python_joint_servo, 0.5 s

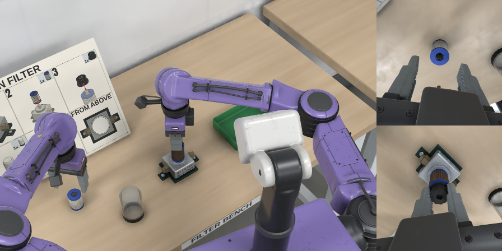R joints 95 16 91 75 -48 -115 -148, 553 -27 116, 0 0 -100, -91 42 0, 26. L joints 125 43 47 91 -39 -88 26, 550 265 97, 0 0 -100, -57 -82 0, 62. Torso joints 656. Base. Camera -368 321 1300, 61 -25 -75, -40 -92 -2
right.servo_j([1.663, 0.280, 1.597, 1.306, -0.833, -2.011, -2.580])
right.gripper.move(0.026)
left.servo_j([2.182, 0.751, 0.826, 1.584, -0.677, -1.539, 0.451])
left.gripper.move(0.062)
torso.move(0.656)
base.move(0.000, 0.000, 0.000)

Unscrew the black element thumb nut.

right.servo_j([1.681, 0.275, 1.569, 1.301, -0.822, -1.991, -2.475])
right.gripper.move(0.040)
